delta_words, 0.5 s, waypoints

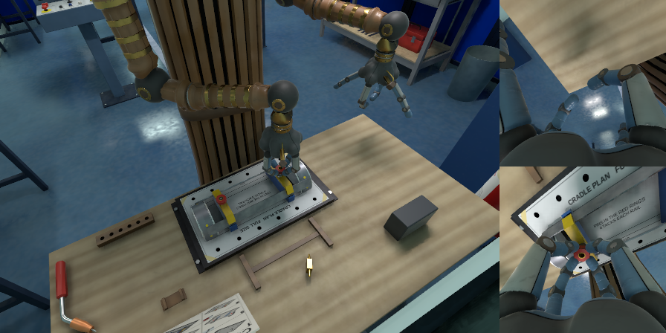R 57 689 597, -1 100 1, -68 -1 73, 27, tips 0 -24 178, 21 0 178, -1 23 178, -26 0 178. L 418 646 868, 0 100 0, -70 0 -72, 31, tips 0 26 162, 146 0 157, 0 -25 163, -145 0 158. Base. Camera 813, -5 75 66, 100 6 0

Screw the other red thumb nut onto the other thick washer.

R down 11 tipright 1 close 15t500514492i479501489m500476487r524500486 L near 1 tipaway 0 open 1t500500500i500500500m500500499r500500500 B500500500
